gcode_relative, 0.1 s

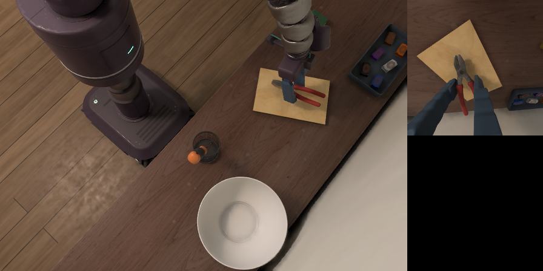R 625 305 58, 30 8 -95, -16 99 3, 45. Camera 675 -233 1036, -17 20 -96, 75 66 1

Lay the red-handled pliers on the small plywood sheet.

G91 G1 X-0.7 Y-0.2 Z-5.4 A0.0 B0.0 C0.0 S35.5
